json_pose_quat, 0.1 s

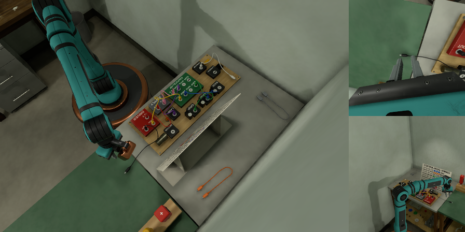R 671 -102 122, 7 -9 -99, -57 81 -11, 23. Camera 1059 23 1019, -39 18 -90, 55 84 -7
{"arm": {"position": [0.671, -0.102, 0.122], "rotation": [0.021, -0.302, 0.952, -0.052], "gripper": 0.023}}

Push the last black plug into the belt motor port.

{"arm": {"position": [0.679, -0.104, 0.114], "rotation": [0.008, -0.385, 0.919, -0.083]}}
